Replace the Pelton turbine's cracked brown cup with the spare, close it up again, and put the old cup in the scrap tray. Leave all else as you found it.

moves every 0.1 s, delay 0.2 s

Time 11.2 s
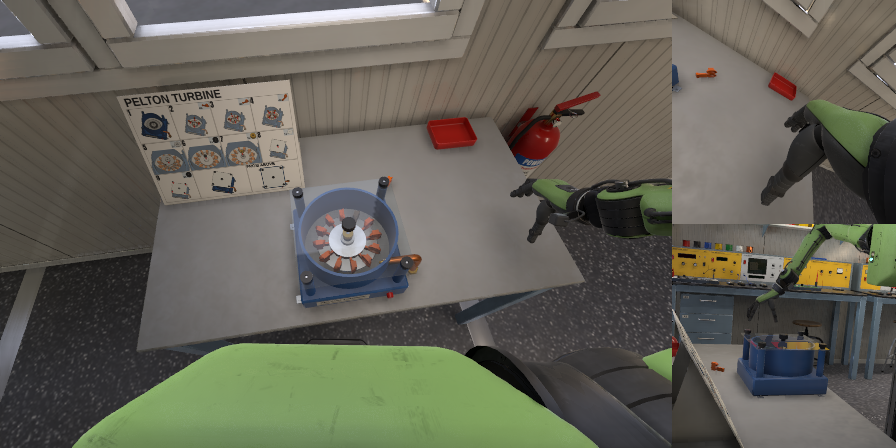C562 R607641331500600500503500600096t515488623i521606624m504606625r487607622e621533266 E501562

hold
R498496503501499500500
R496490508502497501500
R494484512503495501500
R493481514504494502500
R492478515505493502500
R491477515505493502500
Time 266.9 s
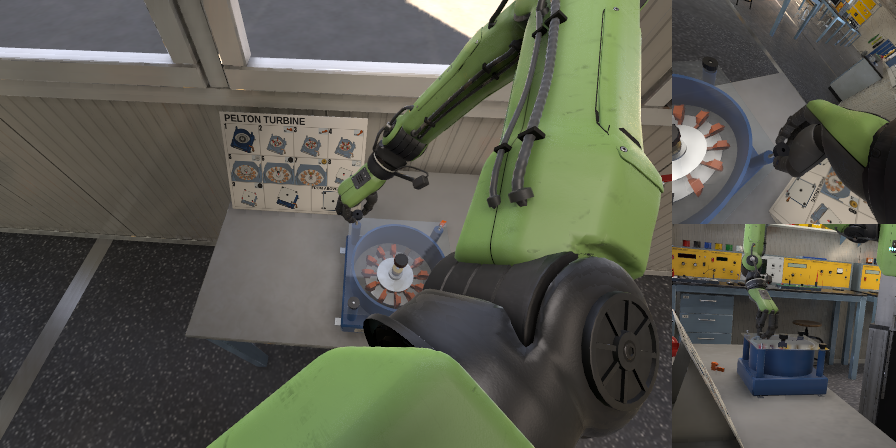C557 R514643348508599509405511469017t515531624i524563625m505562625r490543556e563528338 E463557

hold
hold
hold
R502498503499502501500
R504497506499504503500
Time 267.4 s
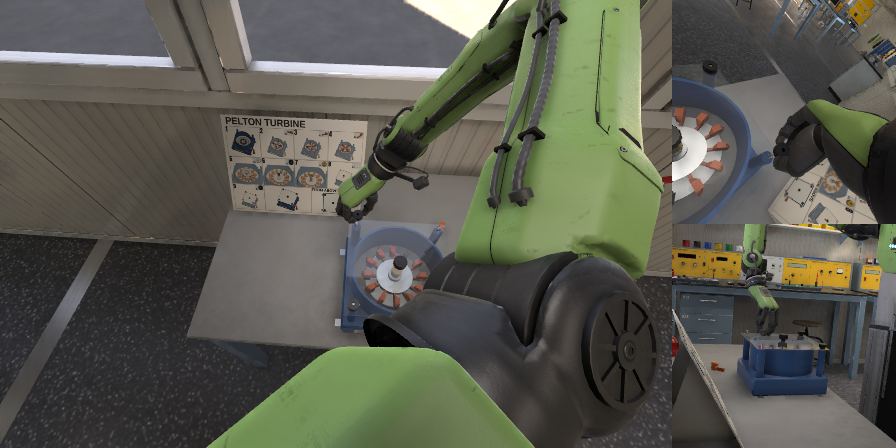C557 R514643348508599509405511469017t515531624i524563625m505562625r490543556e563528338 E463557

R505496508499504504500
R506495509498505505500
R507495511498506505500
R509495512498506505500
R511496512498506505500
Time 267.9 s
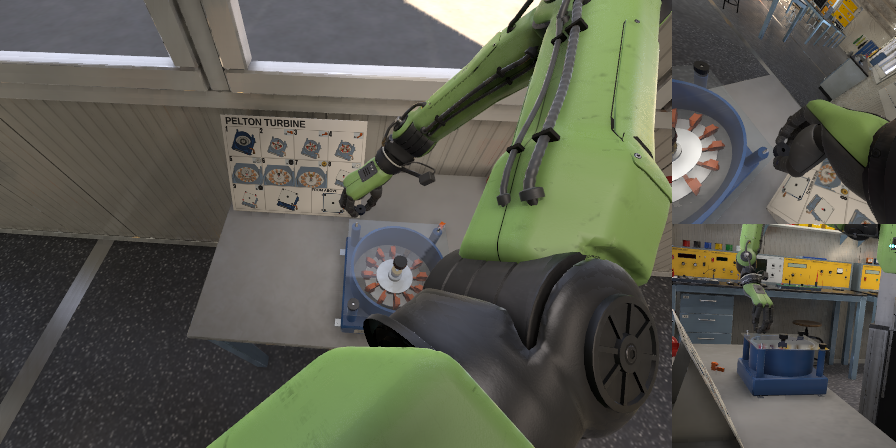C557 R516641352501600505403502477017t515531624i524563625m505562625r490543556e570531335 E463557

R514497512498507506500
R517499513498508506500
R519500513497509506500
R521502513497509506500
R523503512498509505500i498489496m500491496
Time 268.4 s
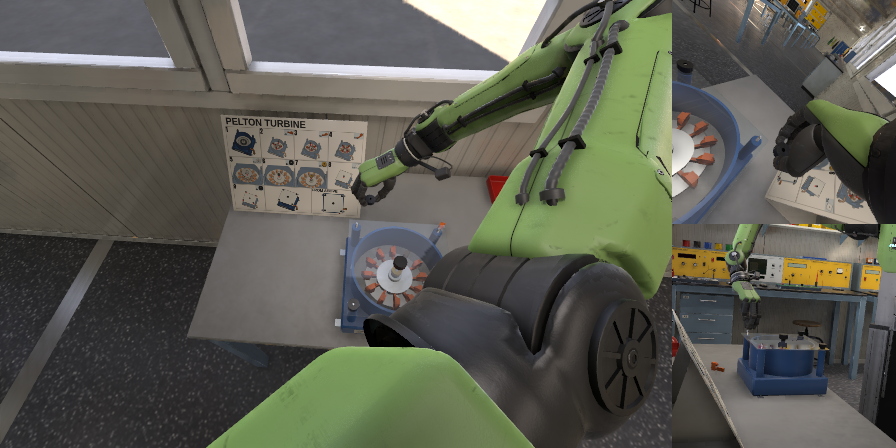C557 R524640359491600502401491491017t515531624i524563625m505562625r490543556e580537329 E463557

R526505511498509505500
R527506509498509504500
R528508508498509504500
R528509506498510503500
R530510505498510502500
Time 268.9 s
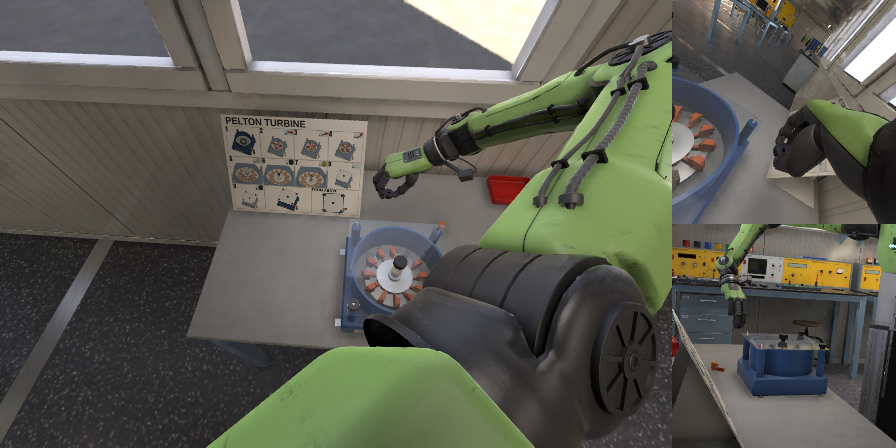C557 R537642364482598500402482508017t515531624i525562625m505562625r490543556e590546322 E463557

R531510504499509502500
R532511502499509502500
R532513500499509501500
R532514498499509500500
R532514496499509500500
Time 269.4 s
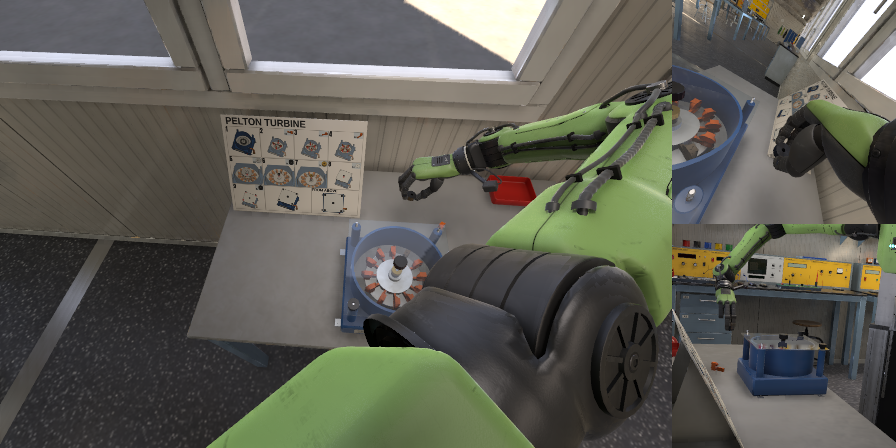C557 R551647366478598500405478523017t515531624i525562625m505562625r490543556e595553316 E463557

R532514494499509500500
R532514493499508499500
R532514492499508499500
R533514492499509499500
R533513491499509499500
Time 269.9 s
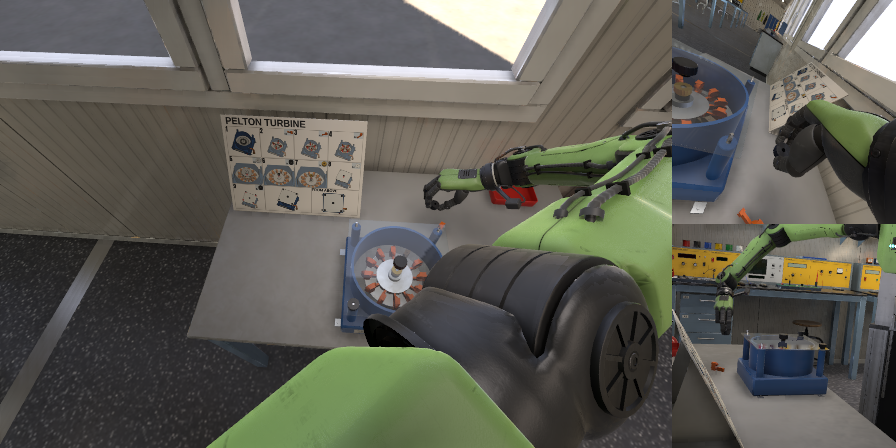C557 R570656363478598502411479540017t515531624i525562625m505562625r490543556e601562307 E463557

R532513489499508498500
R532513488499508498500
R531513487499508498500
R530513486498508497500
R529512486498508497500
